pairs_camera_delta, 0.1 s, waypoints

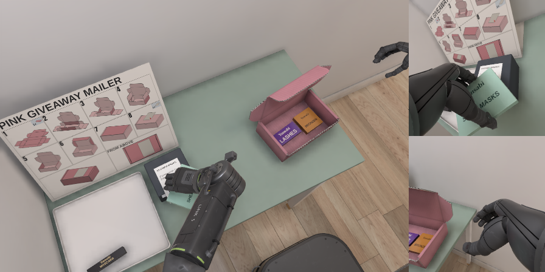R 526 -203 931, -57 54 62, -48 -83 29, 42, tips 13 12 105, 18 67 105, 3 67 105, -10 67 102, -23 69 92. L -43 128 853, 0 42 91, 94 32 -14, 76, tips 13 6 104, 18 -83 106, 4 -82 105, -10 -82 102, -24 -89 85. Base. Camera 1738, 0 -41 -91

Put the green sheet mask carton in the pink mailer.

R: position x=+1 y=+0 z=+0 rotation rx=+0.0 ry=-0.1 rz=+0.0 grip=+1 thumb thumb_x=+0 thumb_y=+0 thumb_z=+0 middle middle_x=+0 middle_y=+1 middle_z=+1 ring ring_x=+0 ring_y=+0 ring_z=+0 little little_x=+0 little_y=+0 little_z=+0 | L: position x=+59 y=-20 z=+9 rotation rx=+0.0 ry=+2.6 rz=+4.3 grip=-15 thumb thumb_x=-1 thumb_y=-24 thumb_z=+2 index index_x=+0 index_y=+8 index_z=+2 middle middle_x=+0 middle_y=+9 middle_z=+0 ring ring_x=+0 ring_y=+5 ring_z=+1 | base forward=+0 left=+1 turn_left=-0.1
